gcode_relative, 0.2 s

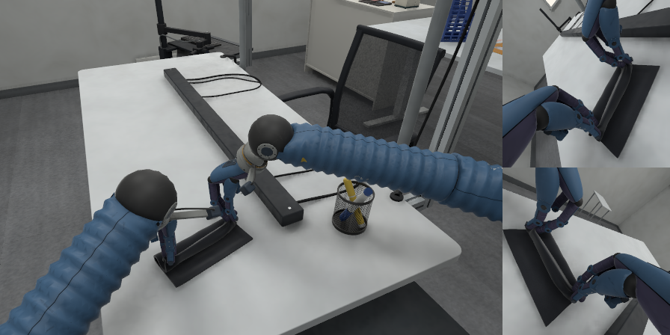R 895 -34 44, -5 -3 -100, 80 60 -6, 0, tips 18 32 144, 26 46 144, 6 38 140, -9 36 57. L 842 122 44, -5 0 -100, -99 13 5, 1, tips 13 -28 144, 20 -44 143, 6 -43 141, -9 -36 57. Camera 339 182 589, 74 -36 -57, -44 -90 0

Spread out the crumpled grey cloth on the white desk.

T1 G91 G1 X0.0 Y0.2 Z-2.2
T2 G91 G1 X-0.3 Y0.4 Z-2.3 A0.0 B0.0 C0.0 S0.1
